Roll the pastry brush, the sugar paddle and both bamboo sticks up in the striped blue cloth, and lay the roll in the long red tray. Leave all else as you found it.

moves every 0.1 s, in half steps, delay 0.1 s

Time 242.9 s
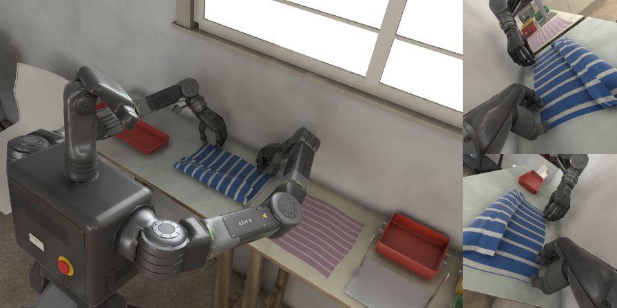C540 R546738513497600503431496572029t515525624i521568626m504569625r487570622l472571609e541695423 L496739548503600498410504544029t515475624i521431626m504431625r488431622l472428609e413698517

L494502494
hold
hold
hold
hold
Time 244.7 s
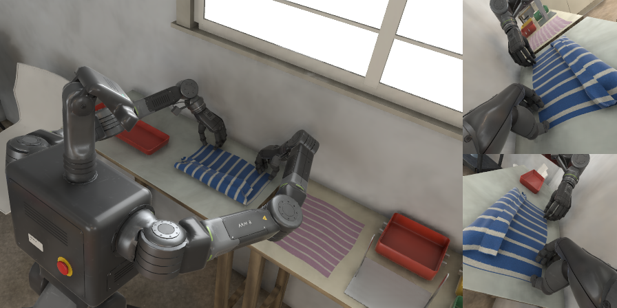C540 R545739512497600503431496572029t515525624i521568626m504569625r487570622l472571609e542696422 L496739547503600498410503544029t515475625i521431626m504431625r488431622l472428609e412699517

hold
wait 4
R496506498t500505500i500495500m500495500r500496500l500495500 L499506497t501496500i500505500m500504500r500505500l500505500
R496504500t500506500i500494500r500495500 L500504496t500495500r500506500
R495504502i500494500m500494500r500495500l501495500 L503504495i500506500m500504500r500506499l500505500
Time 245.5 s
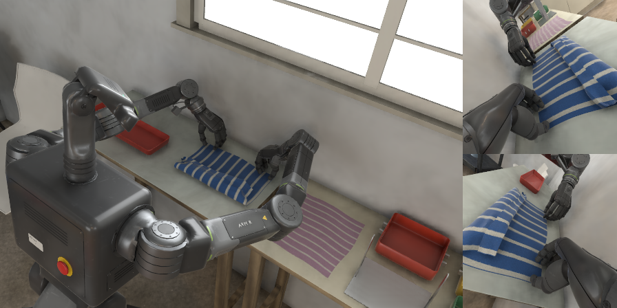C540 R545739512497600503431496572025t515526625i521566626m504566626r487568622l472569609e542696423 L496739547503600498410503544026t515474625i521434626m504433625r488434622l472431609e412699517

R492504502t500506500i500494500m500494500r500495500l501495500 L506504494t500495500i500506500m500504500r500506499l500506500
R492504502t500506500i500494500m500494500r500495500l500495500 L506504494t500495500i500506500m500504500r500505500l500506500
R492504502t500506500i500494500m500494500r500495500l500495500 L504504493t500495500i500506500m500504500r500504500l501506500
R492504502t500506500i500493500m500494500r500495500l500495500 L504504493t500494500i500506500m500504501r500505500l501506500
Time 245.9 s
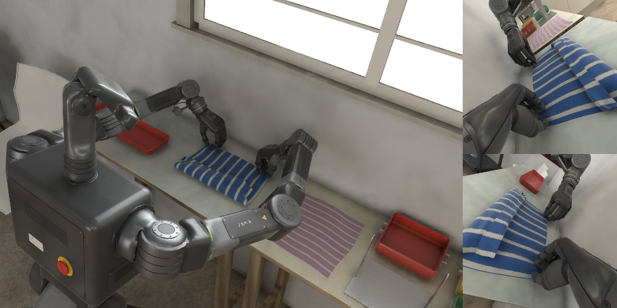C540 R544739513497600503431496572011t515533625i521558626m504559626r487561622l472562609e541696423 L497739547503600498410503544015t515469625i521441626m504438625r488441622l472438609e413699517

R492504502t500506500i500493500m500494500r500495500l500495500 L504504493t501494500i500506500m500504501r500505500l500506500
R492504502t500506500i500493499m500494500r500495500l500495500 L504504493t501494500i500507500m500505500r500505500l500506500
R492504502t501507499i500493498m500494499r500495500l500495500 L503504495t501494500i500507499m500506500r500505500l500506500
Rt501508499m500494499r500495500l500495500 L503504495t500494499i500506498m500506499r500505500l500506500
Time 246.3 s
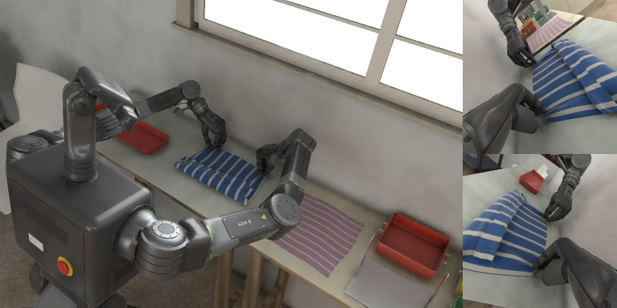C540 R543739513497600503431496572000t514539625i521550626m504552626r487555622l472556609e541696423 L498739546503600498410503544002t515463625i521448626m504444626r488447622l472446610e413699517

Rr500495500l500495500 Lt500493500m500506500r500505500
R496504500t501506499r500494500l500495500 Lt500496500m500506500r500504500
Rt501505498i499498499 Lt501498499m500505500
Rt501509497i499496499m501497499 Lt501491497m501502498
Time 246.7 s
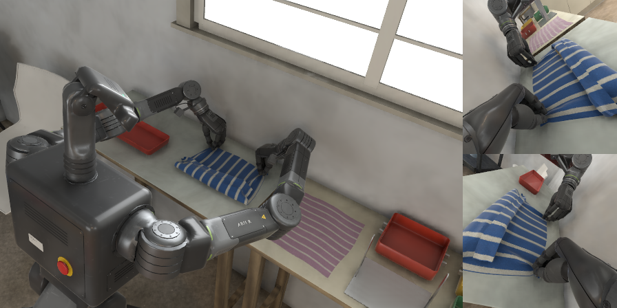C540 R542739514497600503431496572000t514542625i522549625m504548626r487548622l472550609e541696424 L498739545503600498410504544000t514462626i522450625m504450626r488452622l472451610e414699517

Rt502512496i499494498 Lt502486495i499506498m501502497
Rt502511496 Lt502484495i499506498
Rm500497498
R499504497
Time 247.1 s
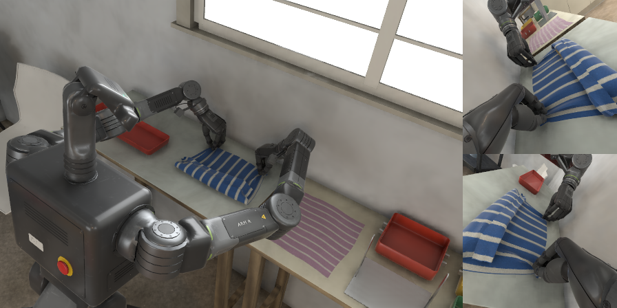C540 R542739514497600503431496572000t514544624i522549625m504546625r487547622l472549609e541696424 L498739545503600498410504544000t514460625i522449626m504449625r488453622l472451609e414699516

Lm500504499
hold
hold
hold
hold
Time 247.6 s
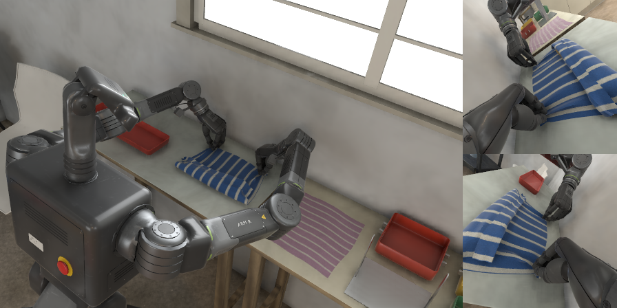C540 R542739514497600503431496572000t514544624i522549625m504546624r487547622l472549609e541696424 L498739545503600498410504544000t514460625i522449626m504449626r488453622l472451609e414699516

hold
hold
hold
hold
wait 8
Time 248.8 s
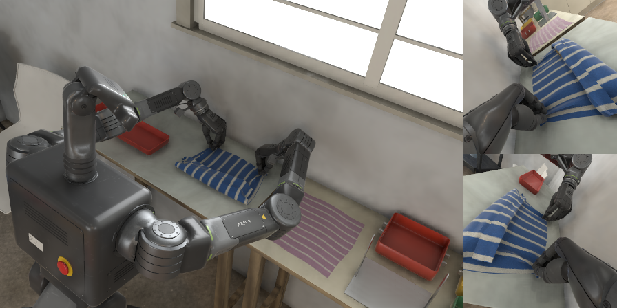C540 R542739514497600503431496572000t514545624i522549625m504546624r487547622l472549609e541696424 L498739545503600498410504544000t514460625i522449626m504449626r488453622l472451609e414699516

hold
hold
hold
hold
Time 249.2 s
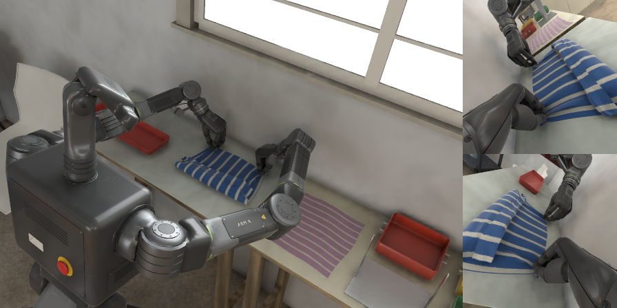C540 R542739514497600503431496572000t514545624i522549625m504546624r487547622l472549609e541696424 L498739545503600498410504544000t514460625i522449626m504449626r488453622l472451609e414699516

hold
hold
hold
hold
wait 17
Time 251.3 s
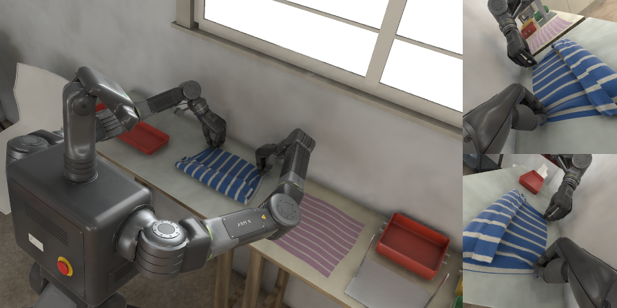C540 R542739514497600503431496572000t514545624i522549625m504546624r487547622l472549609e541696424 L498739545503600498410504544000t514460625i522449626m504449626r488453622l472451609e414699516

hold
hold
hold
hold
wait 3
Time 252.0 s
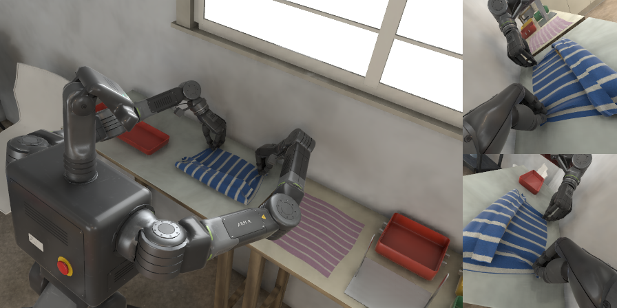C540 R542739514497600503431496572000t514545624i522549625m504546624r487547622l472549609e541696424 L498739545503600498410504544000t514460625i522449626m504449626r488453622l472451609e414699516

hold
hold
hold
hold
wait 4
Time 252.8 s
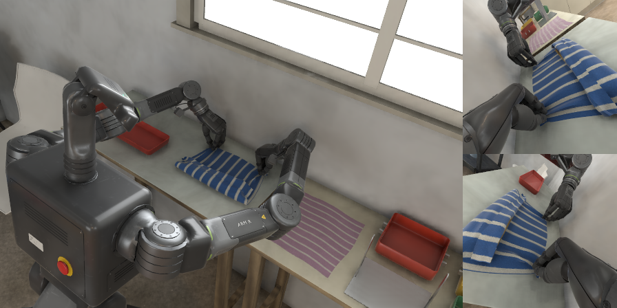C540 R542739514497600503431496572000t514545624i522549625m504546624r487547622l472549609e541696424 L498739545503600498410504544000t514460625i522449626m504449626r488453622l472451609e414699516

Rt502512496i499492497 Lt503483495i498509497m500504498
Rt504521491i498487495m501495498 Lt504475490i498514495m501507497
Rt505526487i497484493m501494497 Lt505469485i498517492m501508495
Rt505526487 Lt505468485i498517492m501509495
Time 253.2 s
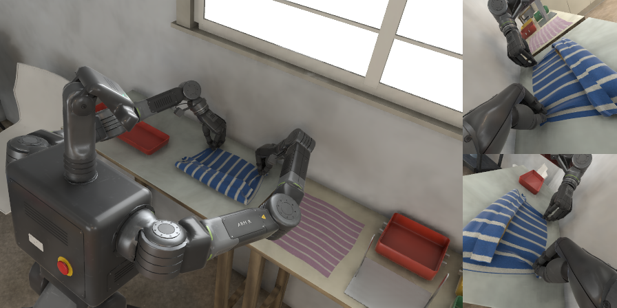C540 R542739514497600503431496572000t514546624i522548625m505546625r487547622l472549609e541696424 L498739545503600498410504544000t514460625i522450626m504449626r488453622l472451609e414699516

Rm500493496
Li498518492
Rt505523488
hold
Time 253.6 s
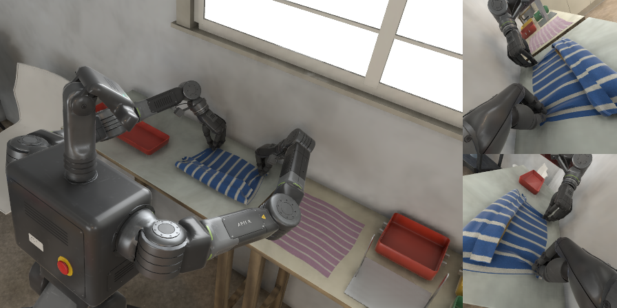C540 R542740514497600503431496572000t513550622i523545624m503545624r487547622l472549609e541696424 L498739545503600498410504544000t514459625i522449626m504449626r488453622l472451609e413699517

hold
Rt505521489
R499500497
R499498497498500499500 L498498499
R497494496 L496494498
R497486496 L497486496
R496478495 L494476494
R495470493498500499500 L492468494
